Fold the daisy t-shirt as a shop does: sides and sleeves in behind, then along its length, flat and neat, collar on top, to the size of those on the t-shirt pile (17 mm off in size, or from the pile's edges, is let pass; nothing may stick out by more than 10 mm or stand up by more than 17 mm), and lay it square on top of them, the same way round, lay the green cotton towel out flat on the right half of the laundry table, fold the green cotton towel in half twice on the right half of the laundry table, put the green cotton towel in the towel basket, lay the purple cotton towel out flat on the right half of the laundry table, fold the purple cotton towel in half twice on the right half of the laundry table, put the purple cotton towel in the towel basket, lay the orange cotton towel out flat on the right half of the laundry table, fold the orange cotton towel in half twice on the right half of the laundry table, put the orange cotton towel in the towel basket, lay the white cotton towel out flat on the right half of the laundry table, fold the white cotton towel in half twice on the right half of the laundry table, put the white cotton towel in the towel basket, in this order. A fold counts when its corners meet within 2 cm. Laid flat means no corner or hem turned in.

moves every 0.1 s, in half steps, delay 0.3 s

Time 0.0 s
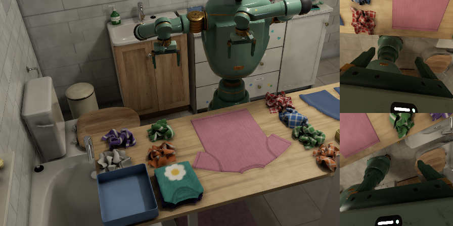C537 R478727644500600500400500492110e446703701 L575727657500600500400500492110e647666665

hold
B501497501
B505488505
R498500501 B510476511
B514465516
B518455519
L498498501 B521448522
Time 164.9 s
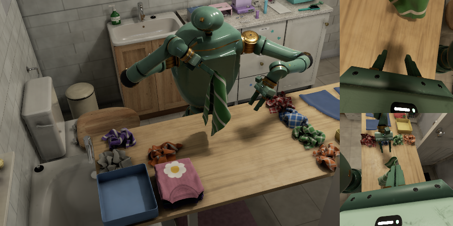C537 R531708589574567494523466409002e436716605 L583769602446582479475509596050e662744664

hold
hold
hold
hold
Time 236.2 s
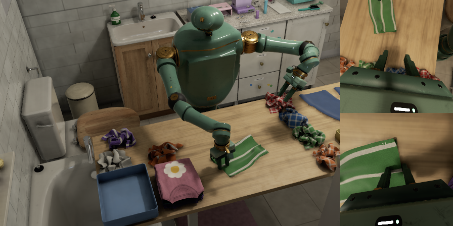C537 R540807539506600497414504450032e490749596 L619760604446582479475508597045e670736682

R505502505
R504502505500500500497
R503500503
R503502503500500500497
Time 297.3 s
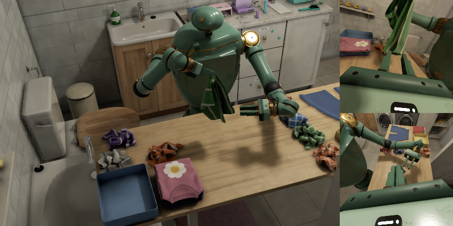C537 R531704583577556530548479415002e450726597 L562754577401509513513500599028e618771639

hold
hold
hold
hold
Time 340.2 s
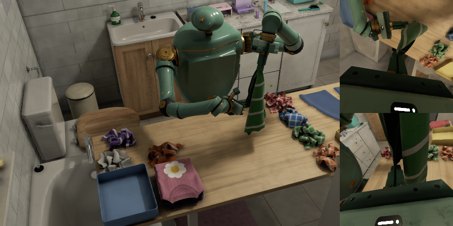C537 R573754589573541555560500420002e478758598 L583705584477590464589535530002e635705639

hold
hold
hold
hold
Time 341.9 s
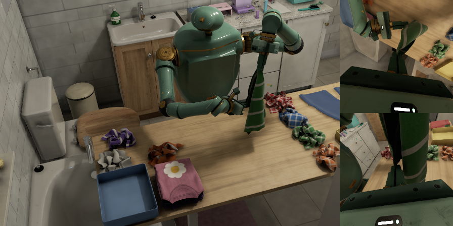C537 R573754589573541555560500420002e478758598 L583705584477590464589535530002e635705639

R476484473485510504500 L508502485501470510500
R473480470487510504500 L508502483501468510500
R472480466487512504500 L506504484501468512500
R474480466485512504500 L506504484501468512500
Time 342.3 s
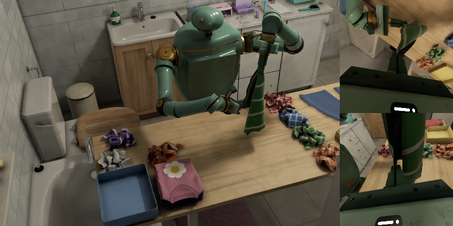C537 R569752585575546548555496417002e474756597 L583705583478590461581539544002e636705639

R475480463485510504500 L507506481501468510500
R477478463485510504500 L509506479501468510500
R477478461483514507500 L509506475501468512500
R477476461480516512500 L511508472499470513500
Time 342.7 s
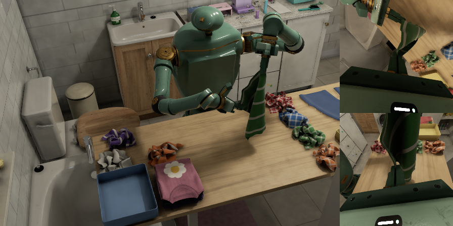C537 R563748578577553536549488413002e469752596 L585707579480588458565544562002e636705640

R476474459477516515500 L510508470497470511500
R474470453475516515500 L510508470497468511500
R474468451477516515500 L512508468497468511500
R475466449477516515500 L515510465497470511500
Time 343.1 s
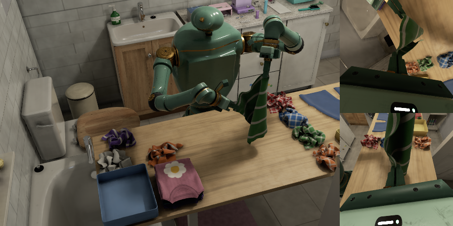C537 R558743569576561522541480411002e466746595 L587708573483587454545548575002e636705639

R479466446476516517500 L516512462497470511500
R481468447476516517500 L515512465495468512500
R484470449475518515500 L513512463495468512500
R484474450475518515500 L510514462497470511500
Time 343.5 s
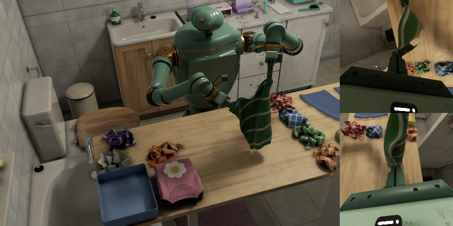C537 R553736559570571502534469411002e465736594 L590710565487585449522552582002e635706638

R487476446478518517500 L511516457496476507500
R488476441478518517500 L512520455493484504500
R492478442476518517500 L514524453491488505500
R494478441476520517500 L513526451491486505500
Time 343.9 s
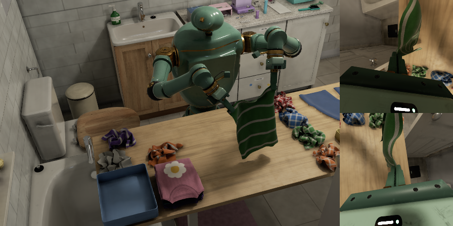C537 R549731547560578481528458414002e467728593 L593714557492583445499555584002e632708636

R497480445476520517500 L512526453492486502500
R499484451478518517500 L509524458492488502500
R501488460481514514500 L507520465494490502500
R503492474486510510500 L506514476496494499500
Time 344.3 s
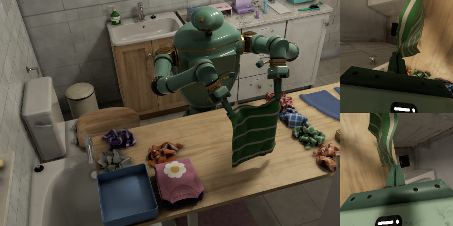C537 R547726534546580461523447418002e473721593 L595719547496581441487558580002e629712633

R503496487 L501506487496496499500
hold
hold
hold
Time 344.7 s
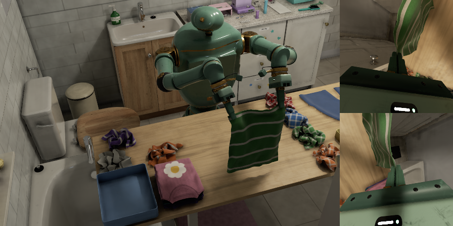C537 R547723525533578447520439423002e479717593 L597723539499578438481561577002e625714630

hold
hold
R499498502
L501500502
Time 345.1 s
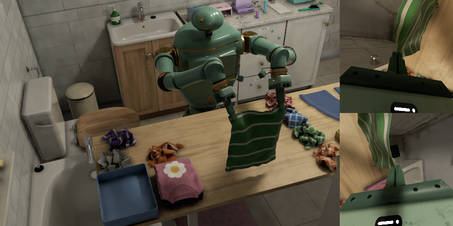C537 R547723525532578446520439424002e480717593 L597724538500578437480562576002e625715630

R497508505 L501508504
R496520507498502501500 L500518508
R494534514 L498530515501500502500
R492542523501502502500 L496540524
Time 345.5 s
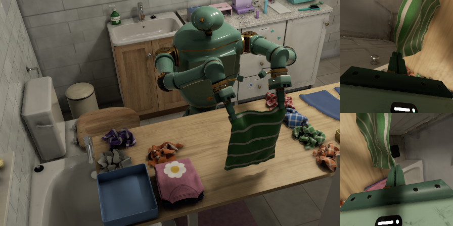C537 R547723525532578446520439424002e480717593 L597724538500578437480562576002e625715630

R492546531 L495542533502500499500
R492546538501500502500 L492542540
R489542543501500502500 L490542544
R486538547503500503500 L487540549502500499500
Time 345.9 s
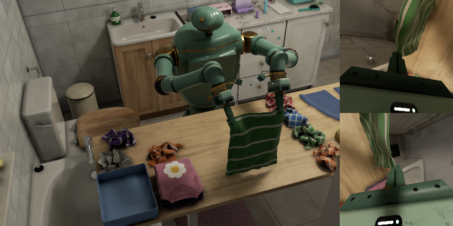C537 R545730528531578445520438424002e475722593 L597730541500578437480562576002e630719632

R483536550 L487538549
R482534549502502501500 L490534546504498501500
R484538548 L490540544
R488544547502500501500 L488542545
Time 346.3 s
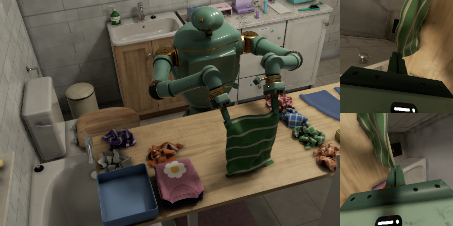C537 R543739536529578445520439424002e467728593 L595739550501578437480562576002e637725636

R488546547503500503500 L486544546504500499500
R484548548 L486542546
R486548546502500501500 L485544544504498499500
R488548545502500501500 L485548544
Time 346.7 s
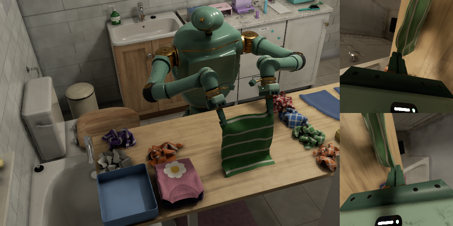C537 R540748547528579446520440423002e460732594 L592748560501579439479560577002e642729639

R492546544503502503500 L485548544
R492546544 L488548547504500499500
R490544544 L490546546
R486548546502500501500 L490550546504498499500
